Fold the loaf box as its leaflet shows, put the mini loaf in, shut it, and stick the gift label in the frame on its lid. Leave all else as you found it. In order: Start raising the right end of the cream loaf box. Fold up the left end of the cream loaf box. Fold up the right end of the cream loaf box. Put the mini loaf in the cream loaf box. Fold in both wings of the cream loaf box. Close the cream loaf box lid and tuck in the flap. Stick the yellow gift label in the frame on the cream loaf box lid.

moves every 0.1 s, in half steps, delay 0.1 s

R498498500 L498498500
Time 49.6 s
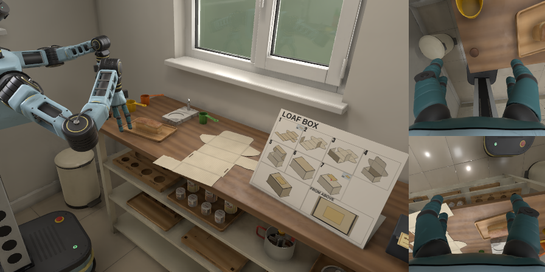C529 R421636529499600502435498576112t519434631i519566631m481566631r481434631e412614458 L384636619494600496561500421112t519566631i519434631m481434631r481566631e314605638

R498494500 L498494500
R498480500e500484502 L498480500e502482500
R496462500e500464502 L496462500e500464500
R496442498e500446502 L496442500e500444500
R496430498e502440504 L496430498e502436500
R496430498e503442506 L496430498e502436500
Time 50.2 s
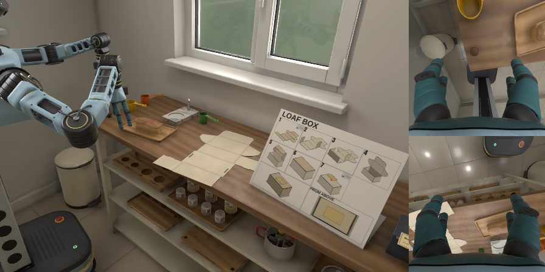C529 R421629529499600502435498576112t519434631i519566631m481566631r481434631e412607458 L384629620494600496561500421112t519566631i519434631m481434631r481566631e314598638

R498434500e503444506 L498434500e502438500
R498442500e500444504 L498444500e500444500
R498456500e498448498 L498458500e500452500
hold
L496488500
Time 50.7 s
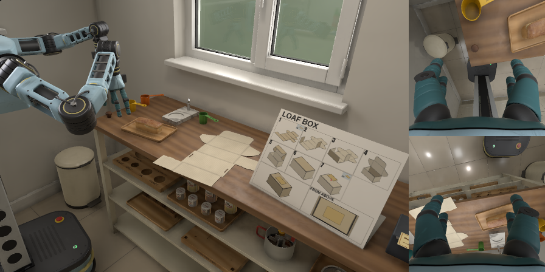C529 R421619529499600502435498576112t519434631i519566631m481566631r481434631e412596458 L384619619494600496561500421112t519566631i519434631m481434631r481566631e314588638

hold
hold
hold
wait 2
L498500496498500498500
L500508486492502497500
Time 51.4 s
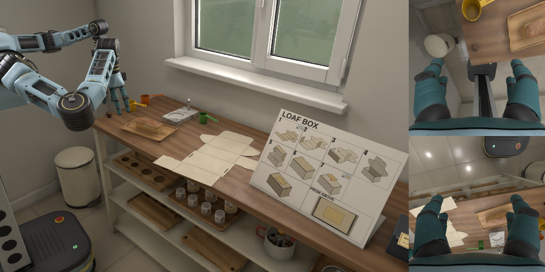C529 R421618529499600502435498576112t519434631i519566631m481566631r481434631e412596458 L384618619495600496561500421112t519566631i519434631m481434631r481566631e314587638

L506518467481502496500e498508500
L512530444469504492500e496514500
L517538420452504489500e492518501
L520540393438502485500e488528501
L525536370421496483500e486536500
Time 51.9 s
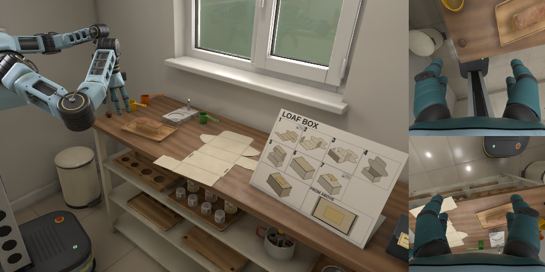C529 R421618529499600502435498576112t519434631i519566631m481566631r481434631e412596458 L387625606500596470559476423112t519566631i519434631m481434631r481566631e313590638

L527526352405486483500e482544500
L534508345391474485500e478548499
L543488352380460490500e474554499
L556468373373442495500e470558498
L572460411370422505500e463562494
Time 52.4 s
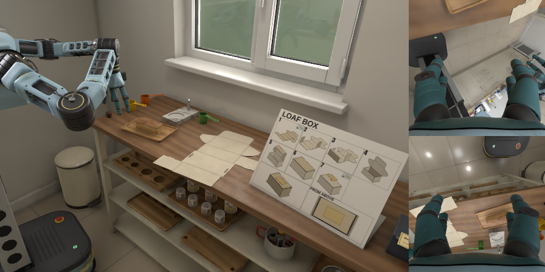C529 R421618529499600502435498576112t519434631i519566631m481566631r481434631e412596458 L395626578516559421565433463112t519566631i519434631m481434631r481566631e309599637

L588462459369404517500e459562493
L603458506373392529500e463552494
L609434540383390532500e476528499
L606412560394390539500e491500505
L591416570409396547500
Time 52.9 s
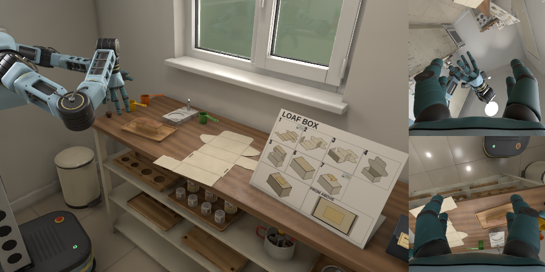C529 R421618529499600502435498576112t519434631i519566631m481566631r481434631e412596458 L416611576573495432561459568112t519566631i519434631m481434631r481566631e304605637

L564454569421402564500e505468511
L530504563433408578500e509466511
L496558555443416595500e511464509
L477600561450418609500e520466502
L469624578451414616500
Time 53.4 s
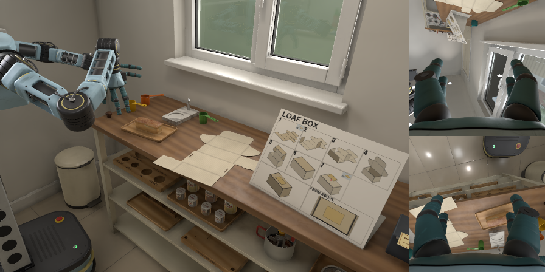C529 R421618529499600502435498576112t519434631i519566631m481566631r481434631e412596458 L422613588596518478520514597112t519566631i519434631m481434631r481566631e305599639

L460630585452410620500
L441618577456412620500
L420596556459418616500
L403570530466430609500
L394542508471442600500e551470474
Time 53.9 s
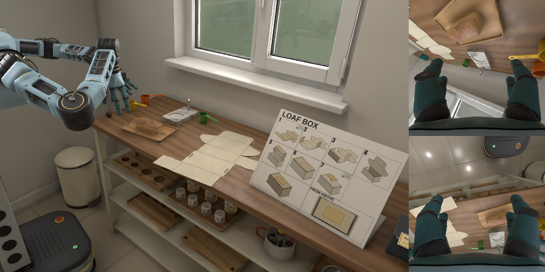C529 R421618529499600502435498576112t519434631i519566631m481566631r481434631e412595458 L410636602554584509443528577112t519566631i519434631m481434631r481566631e314594636

L397520494478454589500
L406504487483464577500
L420494485487474564500
L438488485490482550500
L457488491494488533500
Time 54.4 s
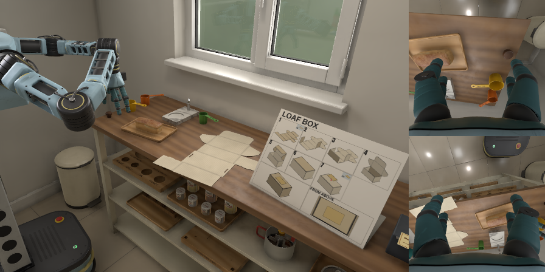C529 R421618529499600502435498576112t519434631i519566631m481566631r481434631e412596458 L394637599510599506421504561112t519566631i519434631m481434631r481566631e320590632

L475492493496494519500
L486496498
hold
hold
hold
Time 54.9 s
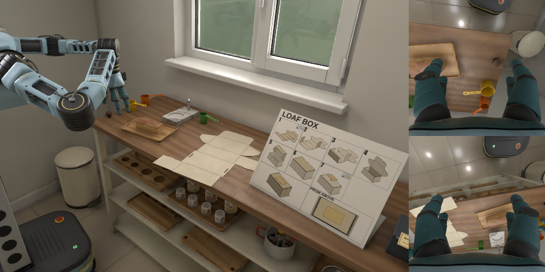C529 R421618529499600502435498576112t519434631i519566631m481566631r481434631e412596458 L392637599504600505419500559112t519566631i519434631m481434631r481566631e321590631

hold
hold
L496498500
L494498501
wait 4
R496500500500498500500
R490502503500492504500
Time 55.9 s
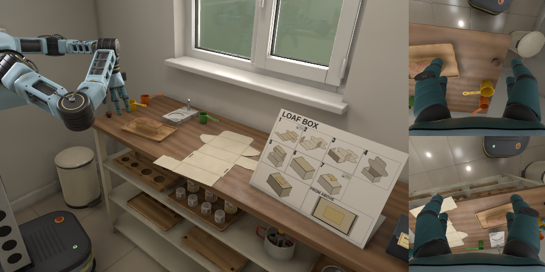C529 R421618529499600502435498576112t519434631i519566631m481566631r481434631e412596458 L391637599504600505419500559112t519566631i519434631m481434631r481566631e321590632

R479506509503482510500e502496502
R467510512504468520500e502492500
R453514516509454527500e502488498
R440514519514442537500e502486496
R426514523521432546500e501484494
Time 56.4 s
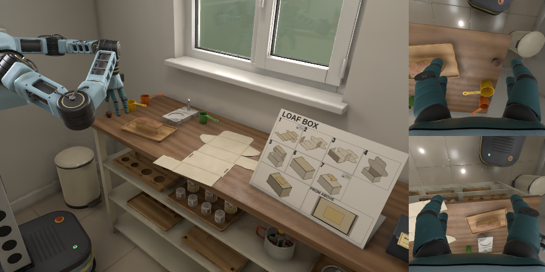C529 R415620531486599504421486560112t519434631i519566631m481566631r481434631e412594458 L391637599504600505419500559112t519566631i519434631m481434631r481566631e321590632

R414510524531426555500e501480492
R405502527542422564500e499478490
R401492530554424568500e496476486
R401476536569430572500e496474484 L498498500
R412462542585444575500e494474481
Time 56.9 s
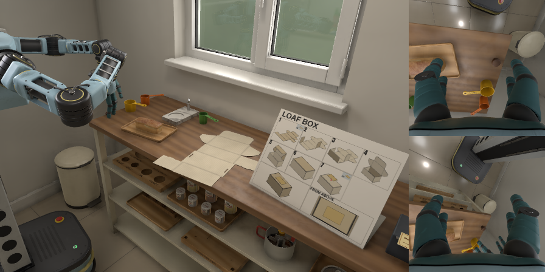C529 R397621536444582511418443507112t519434631i519566631m481566631r481434631e412590456 L391637599504600505419500559112t519566631i519434631m481434631r481566631e321590632

R430446553599460573500e491474477
R459434561613482567500e489474475
R494426571619508556500e485474472
R537416594624540546500e487478475
R581400640617576537500e500488498
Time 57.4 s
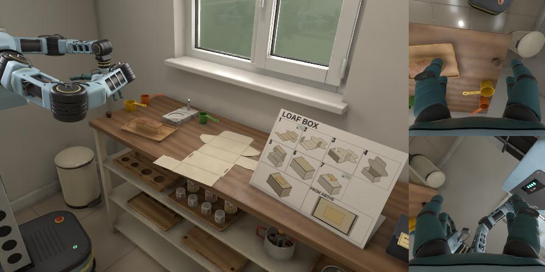C529 R391606550416524549449434445112t519434631i519566631m481566631r481434631e410585451 L391637599504600505419500559112t519566631i519434631m481434631r481566631e321590632

R614394682594602531500e517498526
R637408705560616531500e533504555
R647446702524618529500e540500570
R642500679489614527500e539494578
R624558647456604523500e536488580
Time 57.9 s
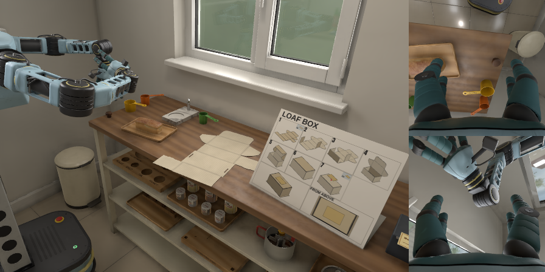C529 R414592584463490592428440464112t519434631i519566631m481566631r481434631e415585461 L391637599504600505419500559112t519566631i519434631m481434631r481566631e321590632

R595608610428588519500e532476581
R562648567407570513500e527474579
R543664519390552509500e523464574
R533656470386536507500e515452559 Le500498500
R526634429388524509500e509442545 Le500500500
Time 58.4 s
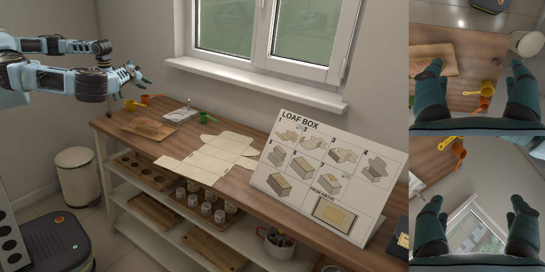C529 R430617598507541591432435535112t519434631i519566631m481566631r481434631e420579475 L391637599504600505419500559112t519566631i519434631m481434631r481566631e321589632

R513606402395512514500e504438534
R499576391403502517500e501438528
R485550389414494522500e499442524
R472526395425488527500e497446523
R465510405437486528500e496454519
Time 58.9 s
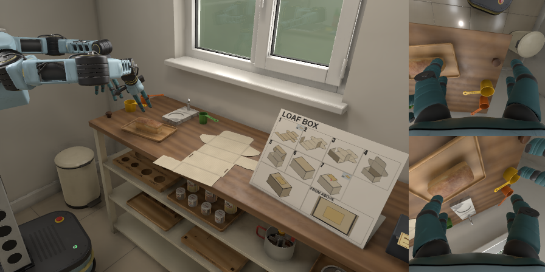C529 R430634577500589546439463570112t519434631i519566631m481566631r481434631e420568479 L391637599504600505419500559112t519566631i519434631m481434631r481566631e321589632

R462496420447484528500e496460517
R466488434459486525500e496466517
R472486449468488522500e495474513
R478488464480492514500e497482510
hold
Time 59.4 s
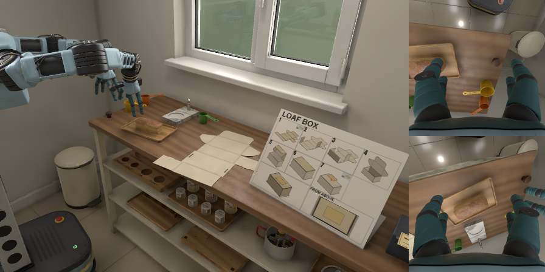C529 R425634566485596525438471573112t519434631i519566631m481566631r481434631e419562480 L391637599504600505419500559112t519566631i519434631m481434631r481566631e321590632

hold
R496496496496498502500
hold
hold
R496498500
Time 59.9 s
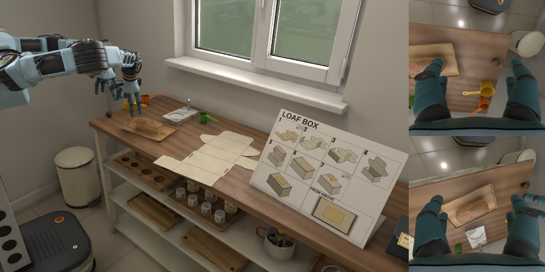C529 R424633565482596522437472573112t519434631i519566631m481566631r481434631e419561480 L391637599504600505419500559112t519566631i519434631m481434631r481566631e321589632

hold
hold
hold
R494498501
hold
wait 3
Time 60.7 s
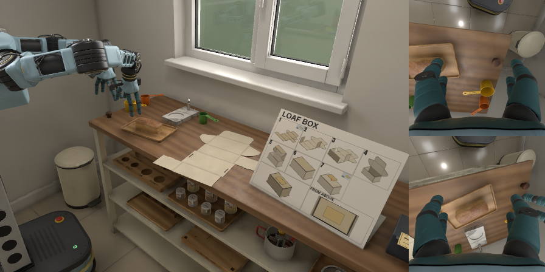C529 R424633565482596522437472573112t519434631i519566631m481566631r481434631e419561481 L391637599504600505419500559112t519566631i519434631m481434631r481566631e321589632

B500498500
B501493500
B503486501
B505478501
B506470501
B508463501
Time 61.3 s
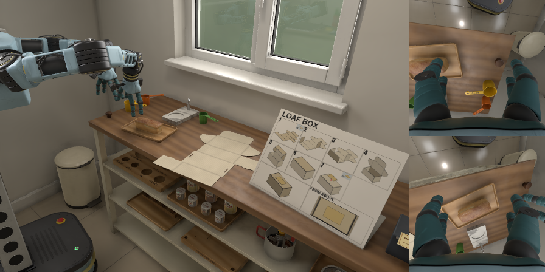C529 R429633562482596521437472573112t519434631i519566631m481566631r481434631e426561476 L396637595505600505419501559112t519566631i519434631m481434631r481566631e328590626

B509457502
B510451502
B511446502
B512441502
B512438503
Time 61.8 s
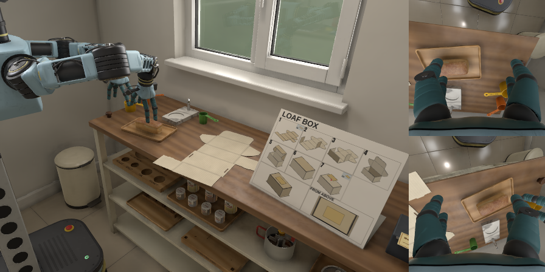C529 R451633545482596521437472572112t519434631i519566631m481566631r481434631e447561460 L418637578504600505419501559112t519566631i519434631m481434631r481566631e347589610

B513435503
B514433503
B514431503
B514431503
B514431502
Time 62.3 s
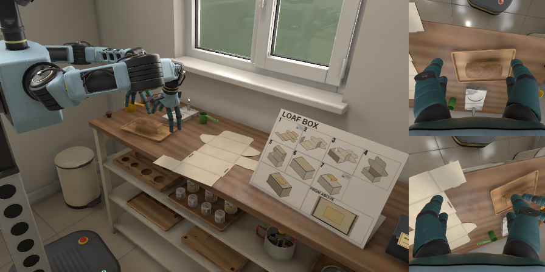C529 R475633527482596521436472572112t519434631i519566631m481566631r481434631e475561440 L442637560504600505418500558112t519566631i519434631m481434631r481566631e374589589

B514432502
B513435503
B512438503
B512442502
B511446502
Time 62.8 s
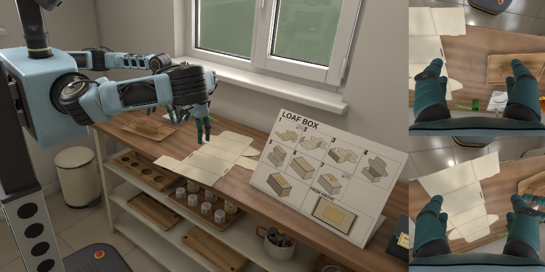C529 R502633507481596521435472571112t519434631i519566631m481566631r481434631e502561421 L469637540504600505418500557112t519566631i519434631m481434631r481566631e400589569

B510452502
B509457502
B508464501
B506470501
B504478501
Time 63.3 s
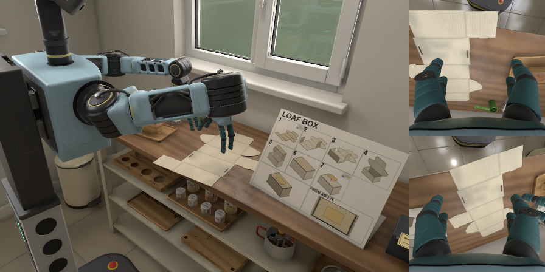C529 R521633494481596521435472571112t519434631i519566631m481566631r481434631e520561409 L487637526504600506418500557112t519566631i519434631m481434631r481566631e416589557

B503485501
L494498501500500500500
hold
hold
hold
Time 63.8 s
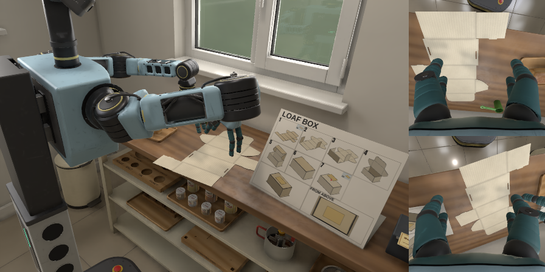C529 R524633491482596521435472570112t519434631i519566631m481566631r481434631e523561407 L490637524504600505417500556112t519566631i519434631m481434631r481566631e419589554

hold
hold
hold
hold
hold
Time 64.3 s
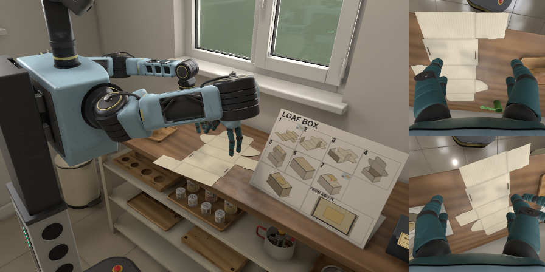C529 R524633491481596521435472570112t519434631i519566631m481566631r481434631e523561407 L490637524504600505417500556112t519566631i519434631m481434631r481566631e419589554

L523526509t500495500i500505500m500505500r500495500
L550554518t500489500i500511500m500511500r500489500
L575580525t500488500i500512500m500512500r500488500
L584590528t500489500i500511500m500511500r500489500
L580598527t500489500i500511500m500511500r500489500
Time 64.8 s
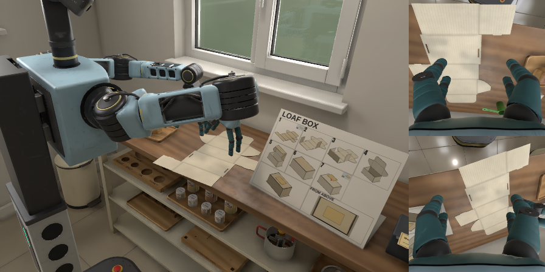C529 R524633491482596521435472570112t519434631i519566631m481566631r481434631e523561407 L498644526503600505417500556094t519555631i519444631m481444631r481556631e426592548

L567604522502498498500t500489500i500511500m500511500r500489500
L548614515t500496500i500506500m500506500r500494500
R498500502t500505500i500495500m500495500r500505500 L529618509t500485500i500524499m500524499r500476499
R510508515502500502500 L515606504t500496500i500505500m500505500r500495500
R522518530t500510500i500490500m500490500r500510500 L502582504t500483498i500524497m500524497r500477497
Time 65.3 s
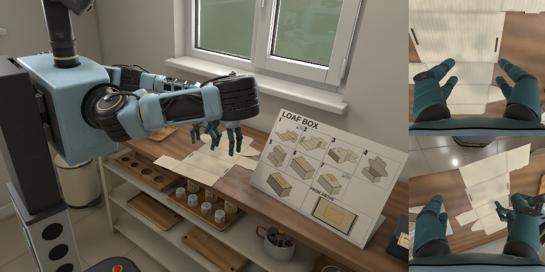C529 R525633492481596521435472570109t519438631i519563631m481563631r481437631e523562407 L510667530502600505417499556056t519537632i519465632m481465632r481535632e435599532

R533528540504500504500t500511500i500489500m500489500r500511500 L491550509502504496500t500505499i500492499m500492499r500508499
R538534546506500503500t500511500i500489500m500489500r500511500 L482524514502508498500
R542540547507500505500t500511500i500489500m500489500r500511500 L470508520500514498500
R544544547506500503500t500511500i500489500m500489500r500511500 L459506525500520500500i500489500m500489500r500511500
R541550543506500503500t500511500i500489500m500489500r500511500 L451506530500524500500t500503500i500492500m500492500r500508500e457504561
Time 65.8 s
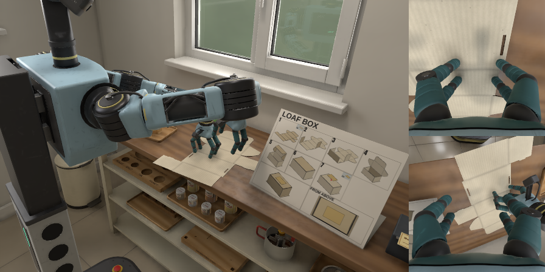C529 R532640500478595524436467569077t519454631i519548631m481548631r481453631e524567416 L507673532504600505420500560067t519541631i519458631m481458631r481541631e432602535

R535554538506500503500t500511500i500489500m500489500r500511500 L446506537500526500500r500503500
R528560531506500503500t500511500i500489500m500489500r500511500e499540544 L444504537500526502500m500499501r500499501
R523564525506500503500t500512500i500489500m500489500r500511500e497542541 L445504533500526502500i500502501m500501501r500498500
R522566520506500503500t500510500i500488500m500488500r500512500e496544537 L455504525500522502500i500504501m500503501
R520566516506500501500t500506500i500495500m500495500r500505500e496546535 L464504520500518502500t500499500i500505501m500505501r500499500
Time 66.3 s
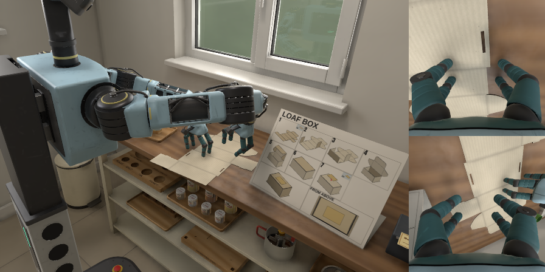C529 R538651506475593527437463568045t519471631i519532632m481532632r481468632e524575425 L498673539507600504432501573076t519543631i519451630m481451631r481543631e422602547

R513548511506502501500t500503500i500494500m500494500r500506500 L475504513500512504500i500507501m500507501
Rt500504499i500495499m500495499r500505499 Li500508501m500507500
Rt500509498i500487497m500487497r500513497 Li500508501m500507500
Rt500500499i500498500m500498500r500502500 L492504501i500509501m500508500
Rt500498500 Li500509501
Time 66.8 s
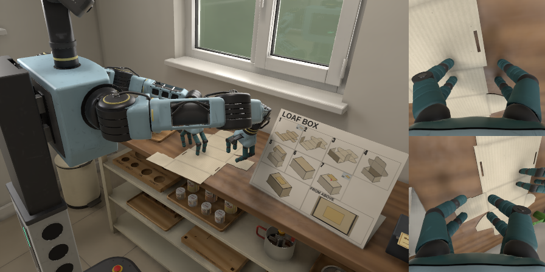C529 R541658507474592530438460567026t519479630i519521630m481521630r481479630e524579427 L496673540506600503435501576073t519543631i519454631m481455631r481543631e420602549

Ri500504501m500504501r500496501 Li500509501m500506501
R492500499500498500500t500498501 L494502503i500509501
R467502490500488500500 L494492501i500509500
R435508475500478500500 L494480501t500495500m500506500r500495500
R409510464500470500500 L494474501i500505500m500504500
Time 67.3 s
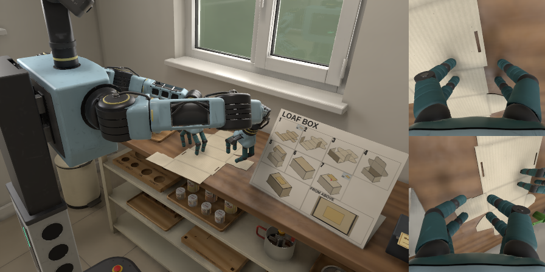C529 R537658506473592529434461564035t519475631i519525631m481525631r481475631e524579425 L495672540505600504435501576064t519542631i519462631m481460632r481542631e420602549

R397516460500468500500e504490469 L494474501t500492500i500508499m500510499r500488500
R407536467500472500500 L492480503t500481498i500525495m500526495r500472495
R425558479498478500500 L494486503t500495501i500505500m500505500r500495500
R450564490498486500500 L495490505t500496500i500502500m500502500r500497500
R470554498 L496490504
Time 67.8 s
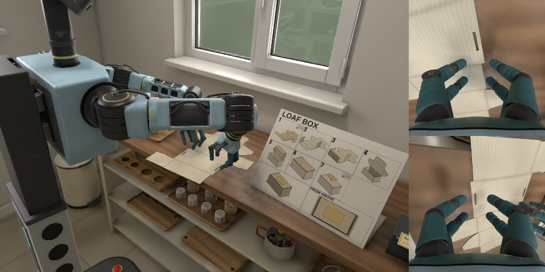C529 R522664501469592524425461553035t519474631i519525631m481525631r481475631e524580422 L494669541505600504435500576036t519528631i519476630m481476630r481525630e419600550

R476534505500498500500 Lt500499500r500502501
R473518509500502500500 L496494500
R465506512500508500500
R457504513500514500500e498492516
R451502514500518500500
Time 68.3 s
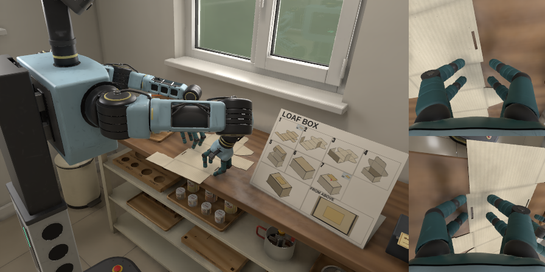C529 R517670502469592523425461553034t519475631i519525631m481525631r481475631e524581424 L494667541505600504435500576040t519528631i519472631m481472631r481529631e419599550

R447502514500522502500
R443502515502522502500t500499500r500499500
R441502513502522502500e499502508
R445502512502520502500e499504508
R453502510500518502500t500498501e499502508
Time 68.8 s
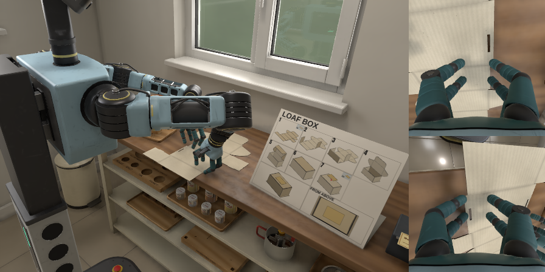C529 R506670505473592528433461564034t518475631i519525631m481525631r481475631e524579426 L494668541505600504435500576040t519528631i519472631m481472631r481529631e419600550

R472496501r500498501e500498500
R495486493500508500500
R529466489
R563450491r500501500
R594454497t500501500
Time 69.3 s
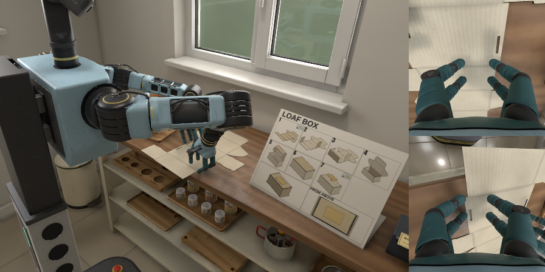C529 R506668505474592530437461567036t518474632i519525631m481525631r481473632e524577424 L494668541505600504435500576040t519528631i519472631m481472631r481529631e419600551

R613470503
R620486510
R622494514e497526525
R620496514e494526537
R612496513e491524543
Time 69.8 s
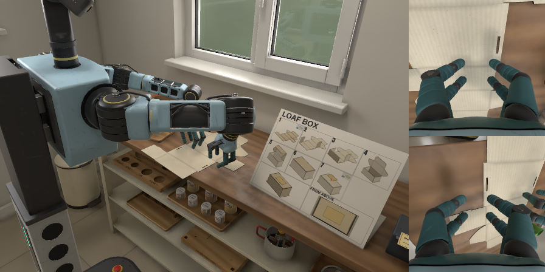C529 R528663506474592529437461567035t518474632i519525631m481525631r481474631e524581424 L494668541505600504435500576040t519528631i519472631m481472631r481529631e419600551

R582496509
hold
hold
hold
hold
